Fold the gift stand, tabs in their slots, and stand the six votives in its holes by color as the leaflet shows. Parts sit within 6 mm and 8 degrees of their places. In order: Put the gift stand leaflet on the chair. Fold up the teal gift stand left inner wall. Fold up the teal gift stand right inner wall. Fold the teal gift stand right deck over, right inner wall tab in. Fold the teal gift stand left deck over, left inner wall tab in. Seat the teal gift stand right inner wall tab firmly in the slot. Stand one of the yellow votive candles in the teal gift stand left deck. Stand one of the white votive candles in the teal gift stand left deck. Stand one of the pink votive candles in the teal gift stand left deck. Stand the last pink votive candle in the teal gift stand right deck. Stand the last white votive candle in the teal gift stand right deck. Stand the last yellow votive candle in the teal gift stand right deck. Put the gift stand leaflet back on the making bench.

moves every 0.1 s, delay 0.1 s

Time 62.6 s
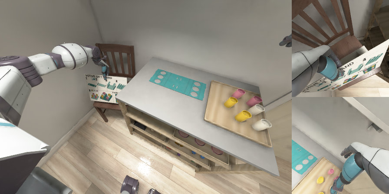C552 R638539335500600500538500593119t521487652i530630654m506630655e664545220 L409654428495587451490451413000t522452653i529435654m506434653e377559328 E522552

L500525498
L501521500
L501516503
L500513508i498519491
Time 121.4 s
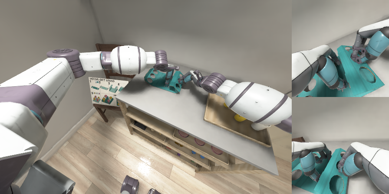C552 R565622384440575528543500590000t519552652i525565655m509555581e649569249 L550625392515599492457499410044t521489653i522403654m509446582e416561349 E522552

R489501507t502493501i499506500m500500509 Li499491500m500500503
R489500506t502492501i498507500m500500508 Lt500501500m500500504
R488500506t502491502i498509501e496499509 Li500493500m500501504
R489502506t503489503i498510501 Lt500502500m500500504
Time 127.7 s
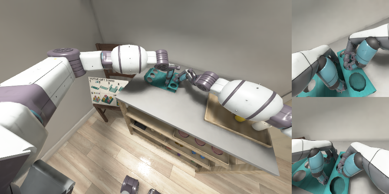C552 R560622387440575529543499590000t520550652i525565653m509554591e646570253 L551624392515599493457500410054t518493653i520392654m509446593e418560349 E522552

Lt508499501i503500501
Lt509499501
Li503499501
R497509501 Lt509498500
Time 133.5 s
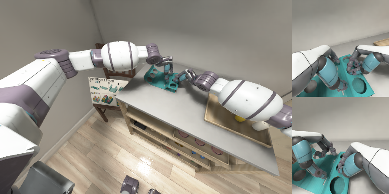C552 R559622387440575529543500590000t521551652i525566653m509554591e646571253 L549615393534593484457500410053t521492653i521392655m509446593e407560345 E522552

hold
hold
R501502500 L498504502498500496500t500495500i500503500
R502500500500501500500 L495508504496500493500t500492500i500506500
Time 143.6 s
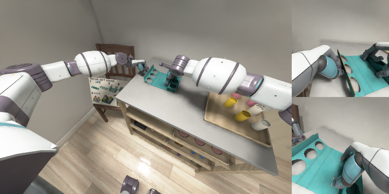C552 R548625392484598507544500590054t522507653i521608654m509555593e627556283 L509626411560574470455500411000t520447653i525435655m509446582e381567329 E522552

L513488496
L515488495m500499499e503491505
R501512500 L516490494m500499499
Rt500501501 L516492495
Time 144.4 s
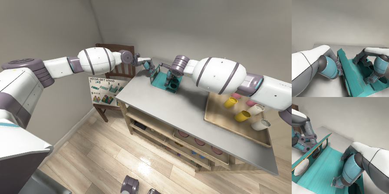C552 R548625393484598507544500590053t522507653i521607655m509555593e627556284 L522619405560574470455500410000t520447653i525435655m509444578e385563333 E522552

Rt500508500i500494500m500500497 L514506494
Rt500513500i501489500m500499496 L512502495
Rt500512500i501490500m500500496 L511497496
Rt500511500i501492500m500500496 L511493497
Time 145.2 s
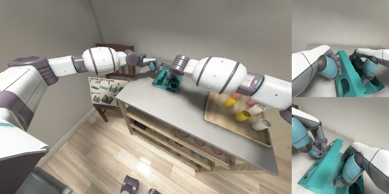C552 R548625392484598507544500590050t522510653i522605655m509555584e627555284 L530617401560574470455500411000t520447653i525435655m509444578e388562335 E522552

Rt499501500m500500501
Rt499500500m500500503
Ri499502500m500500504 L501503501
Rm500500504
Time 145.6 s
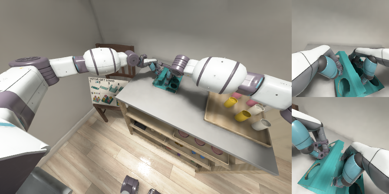C552 R548625392484598507544500590050t522510653i522605655m509554585e627555284 L531618400560574470455500411000t520447653i525435655m509444578e388563335 E522552

Ri500502500m500500503
Rt500499500m500500503
hold
Rm500500502 L504505500
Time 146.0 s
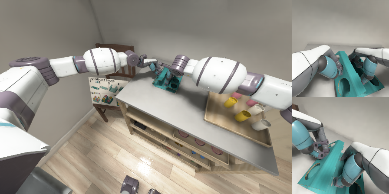C552 R548625392484598507544500590049t522510653i522605655m509554590e627555284 L531618400560574470455500411000t520447653i525435655m509444578e388563335 E522552

L507508500
L508510499
Ri500502500 L507510500
L508508499t504481492i504520491m500501503
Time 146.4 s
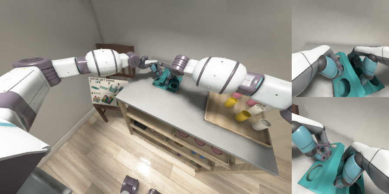C552 R548625392484598507544500590049t522510653i522605655m509554591e627555284 L533620400560574470455500411000t520447653i525435655m509444578e390564336 E522552

Rm500500501 L509505497t502495498i501506497m500502509
L510503496t502505500i500495500m500501508
L512503495t501506501i499494501m500501509
L514502495t502507501i499493501m500500507
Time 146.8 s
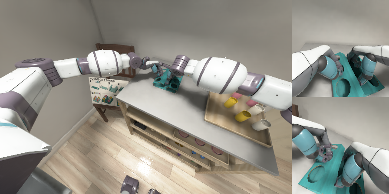C552 R549625392484598508545500590050t521510653i521606654m509554591e628555283 L535620399560574471456501410000t520448652i525435654m509446588e392565336 E522552

L514502495t502509502i499492501
L511504495t502510502i499491501
Lt502511502i498490501
Lt502512503i498490502
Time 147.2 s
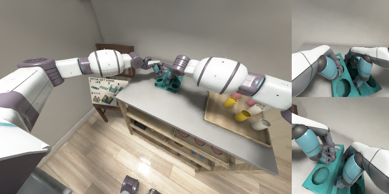C552 R549625392484598507545500589050t520510653i520606654m509554591e627555283 L538619397560574470455500411000t521448651i525433653m509446593e392565337 E522552

Lt502514503
Lt501506502i499495501
Lt501501501i500501500m500500497
R497511501500500500500 L504506499t502496499i501504498m500501496
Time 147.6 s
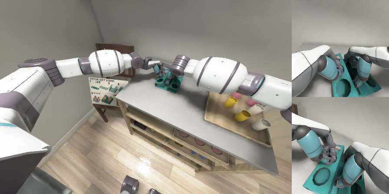C552 R549625392485599507545500590050t520510653i520606654m509554592e627555284 L538619397560574470455500411000t521448651i525433653m509446592e393565337 E522552

R496510501 L505507499i501505498m500501496
R495509501 L505508498t502497499i501504499m500500496
L505508498t501498499m500500496
L504507498m500500496
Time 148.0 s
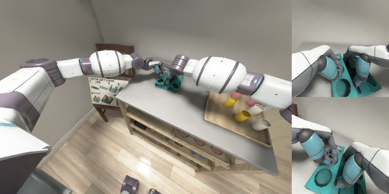C552 R548625392485599507545500589050t518510653i520607654m509554592e627555284 L539620396560574470455500411000t521447651i525433654m509446587e393566337 E522552

L503505499t501499500i500503499m500500496
Lt501500500i500502499m500500496
Lt501501501i500501500m500499497
Lt502502501i500499500
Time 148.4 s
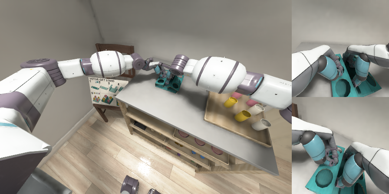C552 R548625392485599507545500589050t518510653i520607654m509554592e626555284 L539621396560574470455500411000t520447651i525433654m509446582e394566337 E522552

L502506499t502503501m500499501
L503507499m500500502
R497508501 L503508499t501505501m500500504
L503509499t501504501
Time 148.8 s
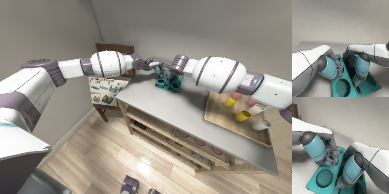C552 R548625392485599507545501589050t518510653i520607654m509554592e627555284 L540621396560574470455500411000t521447651i525432654m509445583e394566337 E522552

R498508501 L503509499t501503501i500501500
R498507500 L503508499t501501501i500502500m500500499
Lt501500500m500500497
R498507500 Lt501501500
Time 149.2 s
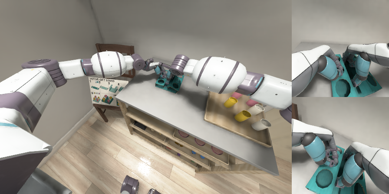C552 R548625392485599507545501589050t518510653i520607654m509554592e627555284 L540622396560574470455500411000t521448652i525433654m509445584e394567337 E522552

R499506499 Lt501502501i500500499
Lt501503501i500499500m500500501
R499505500 L502508499t501504501i500498501m500500503
R500505500 Lm500500504
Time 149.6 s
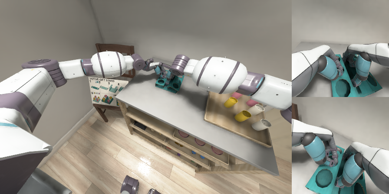C552 R549625392485599507545501589050t519510653i521607654m509554592e627555284 L540622396560574470455500411000t521448652i525433654m509445584e394567337 E522552

Li499497501m500500504
Lt500505501m500500503
Lm500500503
hold
Lm500500502
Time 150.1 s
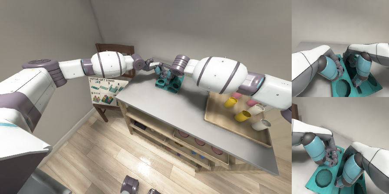C552 R549625392485599507544500590050t520510653i521607654m509554592e627555283 L540622396560574470455500411000t521449651i525434654m509446589e394567337 E522552

R498506501 L503508498t500505502
L504507498e502500501
R497507501 L504507497m500500501
R496506501 L504506497
R497504501
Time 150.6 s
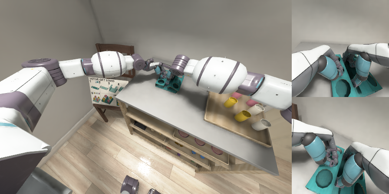C552 R549625392485599507545500589050t519510653i520607654m509554592e627555284 L540622396560574470455500411000t521448652i525433654m509446590e395566338 E522552

R498501501 L504505498
R499500500
R500499499
R500499499
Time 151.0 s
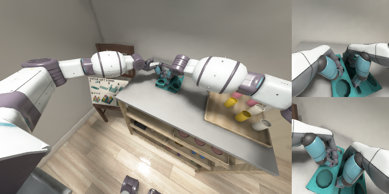C552 R549625392485599507545501589050t519510653i520607654m509554592e627555283 L540622396560574470455500411000t521449652i525434654m509446591e394566337 E522552

R500499499
R500499499
R500499499 L502506499
R500499499
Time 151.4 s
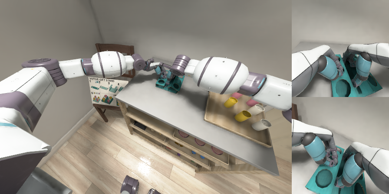C552 R549625391485599507545500589051t520510653i521607654m509554592e628554282 L541622395560574470455500411000t521449652i525434654m509446591e395566338 E522552

hold
R500500500
hold
hold
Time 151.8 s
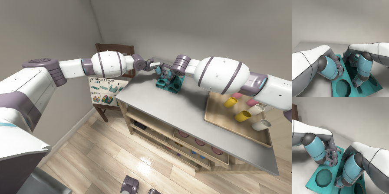C552 R550624391485599507544500590051t520509653i521607654m509554592e628554282 L541622396560574470455500411000t521449652i525434654m509446591e395566338 E522552

R500503501
R500506501
R500508501
R500508502 L502507500
R500508502 L503507499
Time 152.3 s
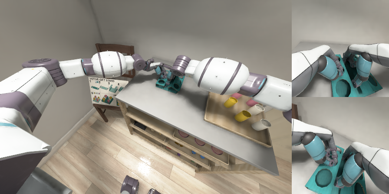C552 R550625391485599507544500590051t520509653i521607654m509554591e628555282 L541622396560574470455500411000t521449652i525434654m509446591e395566338 E522552

R499508501 L504507499
L505507498
R498508501
hold
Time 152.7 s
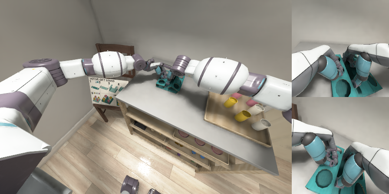C552 R550625392485599507545500589052t520508653i521607654m509554591e628555283 L541622396560574470455500411000t521449652i525434654m509446591e395566338 E522552

hold
R498506501 L503509499
R499504500500499500500 L501510500
R500501500 L501511500
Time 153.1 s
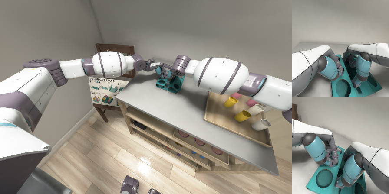C552 R550625391485599507544500590051t520509653i521607654m508554592e628555283 L541622396560574470455500411000t521449652i525434654m509446591e395567338 E522552

R502499500
R503499500 L501511500
R504500500
R503505500
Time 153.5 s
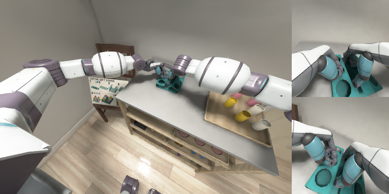C552 R550624391485599507544500590051t522509653i522607655m508554592e629554282 L541622396560574470455501411000t521450652i525435654m509446591e395567338 E522552

R502509501t500499500m500500501
R502510501i500501500m500500502 L502511499
R501510501 L503511499
R501511501 L504511498
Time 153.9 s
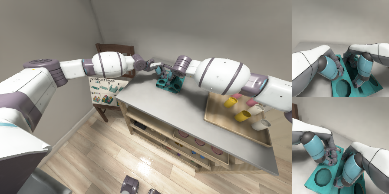C552 R551625391485599507544500590052t522508653i522607655m508554593e629555282 L542622396560574470455501411000t521449652i525434654m509446591e396567338 E522552

Rm500501501 L504511497
R500511501t500499500
Ri500501500 L503511498
R499511501t500499501m500501500
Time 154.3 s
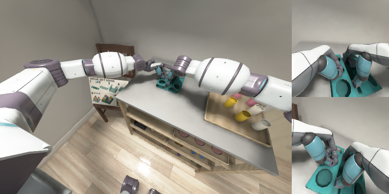C552 R551625391485599507544500590052t521508653i521607654m508554594e629555282 L542622396560574470455501411000t521449652i525434654m509446591e396567338 E522552

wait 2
Ri501502500
R500511501t501498500
R501510501
R502509501t501497500
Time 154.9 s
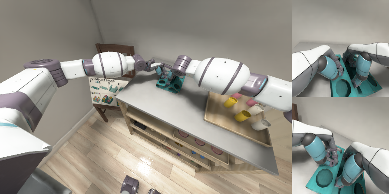C552 R551625391484599507544501590052t521509654i521608654m508555593e629555282 L542622396560574470455501411000t521449652i525434654m509446591e396567338 E522552

Rm500499500 L503510498
Ri501502501 L503509498
hold
L503508498
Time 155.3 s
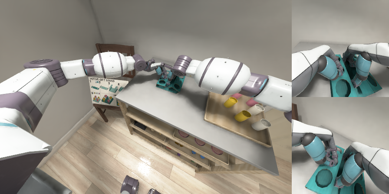C552 R551625391485599507544500590052t522508654i521607655m508554593e629555282 L542622395560574470455500411000t521449652i525434654m509446591e396567338 E522552

Ri501503500 L503507498
L503506499
hold
Rt500498499i501504499m500501499
R500508500 L503508499
R501506500 L503510499
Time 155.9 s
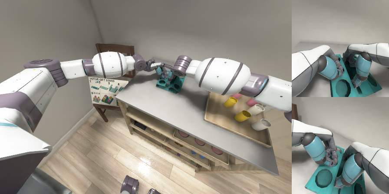C552 R551625391485599507544500590053t522507653i521608655m508555593e629555282 L542622395560574470455500411000t521449652i525434654m509446591e396567338 E522552

R501502500t499498500m501500500 L502511499
R501499500 L502512499
R501498501
Rt500501500i501501500m500499500
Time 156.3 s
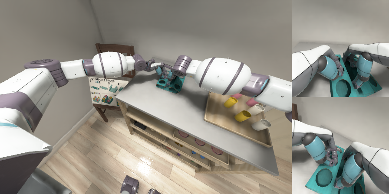C552 R551624390485599507544500590057t521506653i521610654m509555593e629554282 L542622395560574470455501411000t522449652i525434654m509446591e396567338 E522552

Rt500502500i501500500
Ri501499500
Rt501502501
Ri501499501
R500504501 L501511499
R500508502t501502500i501498501 L501510499
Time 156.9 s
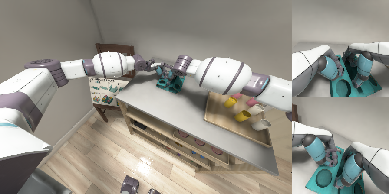C552 R551624391485599507544500590054t521507654i522610655m509554593e629555282 L543622395560574470455501411000t522449652i525434654m509446591e396567338 E522552

R500511503 L501508499499499500500
R499511502m500500501 L501507499
Ri501498500 L501506500
R498510501 L501505500
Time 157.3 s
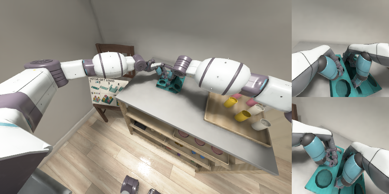C552 R551625391485599507544500590054t521507653i521609655m509554592e629555282 L542622395560574470456500410000t521449652i525434654m509446591e396567338 E522552

Rm499501501 L501504500
R498510501
Ri501498500 L501503499
R498510501 L502502499
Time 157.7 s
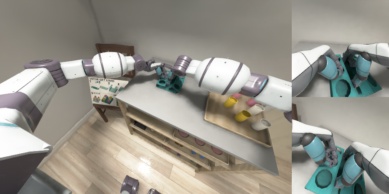C552 R551625391485599507544500590054t520507653i521609655m508554594e629555282 L542622395560574470456500410000t521449652i525434654m509446591e395567338 E522552

hold
Ri501498500 L502501500500500500500
Rm501500499 L502502500
Rt503503500 L502504500
R498509500t503504500i502498500 L502506500
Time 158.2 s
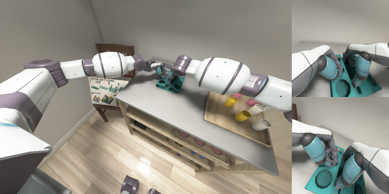C552 R551625391485599507544500590055t520507653i521608654m508555593e629555282 L542622395560574470456500410000t521449652i525434654m509446591e395567338 E522552

R499507499 L501508500
R500504499 L501509501e501500501
R500500500t503504501 L501510500
R501498500t503503501 L500510500
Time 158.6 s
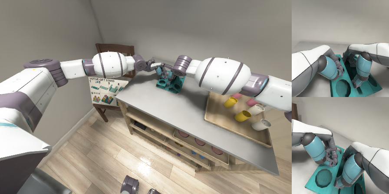C552 R551625391485599507544501590053t521508653i521609654m509555593e629555282 L542622395560574470455500410000t522449652i525434654m509446591e396567338 E522552

R500498501i501498501 L500510500
hold
R500501501t503500500
hold
Rt502499500 L499508500
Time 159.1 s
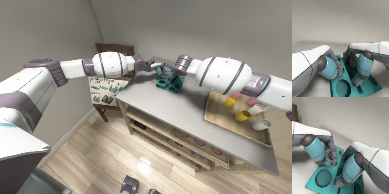C552 R551624390485599507544500590051t522510654i522607655m509555593e629554281 L542622395560574470455500411000t522449652i525434654m509446591e395567338 E522552

L498506500
Rt502499500 L497503501
Rt502499500i501500500 L496499502
Rt502498500i500501500 L495496503
L495494503500499500500
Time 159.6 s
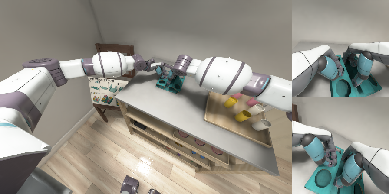C552 R551624390485599507544500590051t522509654i522607655m509554593e629554281 L541622395560574470456500410000t521450652i525433654m509446591e395566338 E522552

L496495503
Rt501499500
Rt500499500m499500501
Ri499501500 L501500500
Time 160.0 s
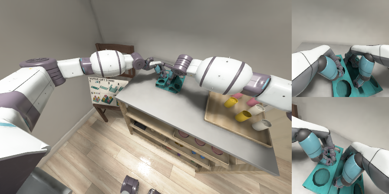C552 R551624390485599507544500590053t523508653i522608655m509554593e629554281 L540620396560574471456500410000t521452653i525432655m509446591e394565337 E522552

hold
hold
R499502500 L502501499500501500500
R498502501500501500500t499500499i500500499 L504501499
Ri501500499m501500500 L505503499
